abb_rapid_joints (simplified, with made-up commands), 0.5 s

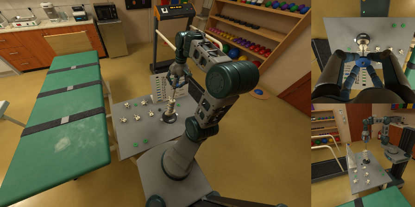R joints 62 -56 -4 101 0 83 -51, 440 -178 409, 0 0 -100, 71 71 0, 35, tips 0 -27 157, 27 0 157, 0 27 157, -27 0 157. Torso joints 592. Base. Head -22 52. Camera 10 135 858, 58 -23 -78, -37 -93 0
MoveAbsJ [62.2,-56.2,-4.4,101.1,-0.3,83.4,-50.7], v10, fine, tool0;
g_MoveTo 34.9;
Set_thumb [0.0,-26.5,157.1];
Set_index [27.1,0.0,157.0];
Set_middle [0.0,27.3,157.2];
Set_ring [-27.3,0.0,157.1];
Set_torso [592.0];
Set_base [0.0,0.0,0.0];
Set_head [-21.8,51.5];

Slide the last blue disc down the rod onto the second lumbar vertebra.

MoveAbsJ [62.5,-56.6,-4.3,102.8,-0.2,81.5,-50.6], v20, fine, tool0;
g_MoveTo 20.4;
Set_thumb [0.0,-17.4,153.4];
Set_index [14.0,-1.0,151.8];
Set_middle [-2.0,11.4,150.2];
Set_ring [-11.4,-1.0,150.2];
